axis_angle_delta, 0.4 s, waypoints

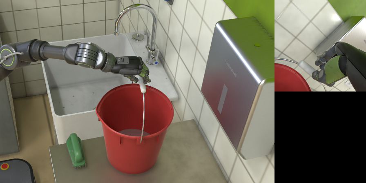R 630 -423 1298, 46 -9 -88, 87 -16 47, 14, tips 16 31 113, 25 60 112, 6 62 114, -11 62 112, -28 78 98. Camera 239 -1465 2267, 25 69 -68, 95 -29 6

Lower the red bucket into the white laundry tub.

position: 0.0 -0.1 0.4; rotation: -0.01 -0.97 -0.24 0.1; gripper: 1.2; thumb: 0.0 -0.1 0.0; index: 0.1 0.1 0.0; middle: 0.0 -0.6 0.0; ring: 0.0 -0.7 -0.1; little: 0.0 0.4 -0.1
